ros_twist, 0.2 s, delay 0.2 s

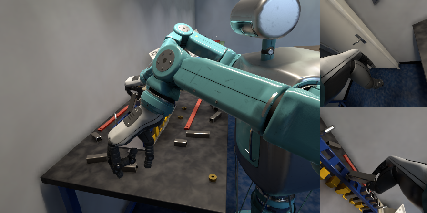R 571 -272 179, 10 -52 -85, 88 -36 32, 10, tips 15 29 124, 15 63 125, 7 45 63. L 520 301 222, 0 0 -100, -94 -35 0, 28, tips 15 -17 125, 15 -76 126, 6 -44 74. Base. Camera 452 647 502, 0 -92 -39, -100 3 -8

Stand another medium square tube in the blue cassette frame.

right_twist: {linear: {x: -0.009, y: -0.004, z: -0.010}, angular: {x: 0.00, y: -0.04, z: 0.00}}
right_gripper: {position: 0.000}
right_thumb: {thumb_x: 0.000, thumb_y: 0.000, thumb_z: 0.000}
right_index: {index_x: 0.000, index_y: 0.000, index_z: 0.000}
right_middle: {middle_x: 0.000, middle_y: 0.000, middle_z: 0.000}
left_twist: {linear: {x: 0.000, y: 0.000, z: 0.000}, angular: {x: 0.00, y: 0.00, z: 0.00}}
left_gripper: {position: 0.028}
left_thumb: {thumb_x: 0.000, thumb_y: 0.000, thumb_z: 0.000}
left_index: {index_x: 0.000, index_y: 0.000, index_z: 0.000}
left_middle: {middle_x: 0.000, middle_y: 0.000, middle_z: 0.000}
cmd_vel: {linear: {x: 0.000, y: 0.000}, angular: {z: 0.00}}
